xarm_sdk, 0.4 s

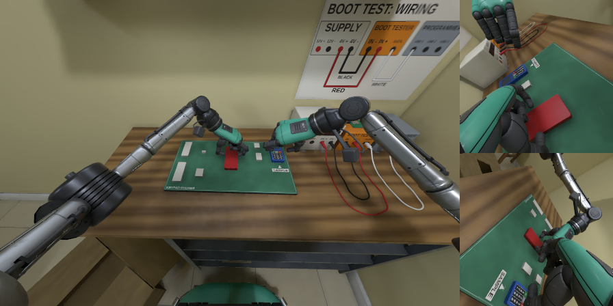R 516 -162 98, 33 2 -94, 2 100 3, 25, tips 16 19 107, 17 75 108, 6 44 74, -10 40 66, -21 39 59. L 566 -5 19, -7 0 -100, 5 100 -1, 29, tips 16 -17 107, 16 -78 108, 6 -43 69, -9 -41 61, -21 -40 55. Base. Head 0 36. Camera 162 0 454, 70 0 -72, 0 -100 0
right.set_servo_cartesian([516.4, -161.8, 97.9, 178.1, 19.5, 178.0])
right.set_gripper_position(223)
right.move_thumb(16.4, 19.1, 106.7)
right.move_index(16.5, 74.9, 108.0)
right.move_middle(6.3, 43.9, 74.1)
right.move_ring(-9.6, 40.4, 65.5)
right.move_little(-21.4, 39.0, 59.4)
left.set_servo_cartesian([565.9, -5.5, 19.4, -179.6, -3.8, 177.2])
left.set_gripper_position(256)
left.move_thumb(16.0, -16.8, 106.8)
left.move_index(16.1, -78.1, 107.5)
left.move_middle(6.4, -43.4, 69.0)
left.move_ring(-9.5, -41.2, 61.3)
left.move_little(-21.2, -40.4, 55.4)
base.move(0.0, 0.0, 0.0)
head.move(0.0, 36.0)

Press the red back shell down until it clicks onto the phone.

right.set_servo_cartesian([516.4, -161.8, 98.1, 178.1, 19.5, 178.0])
right.move_middle(6.3, 43.9, 73.7)
right.move_ring(-9.7, 40.6, 65.0)
right.move_little(-20.8, 38.9, 59.0)
left.set_servo_cartesian([565.7, -5.6, 27.9, -179.6, -3.8, 177.1])
left.set_gripper_position(264)
left.move_thumb(15.9, -15.9, 106.8)
left.move_index(16.1, -77.8, 107.5)
left.move_middle(6.4, -43.4, 73.1)
left.move_ring(-10.4, -40.4, 65.8)
left.move_little(-21.4, -39.1, 59.2)
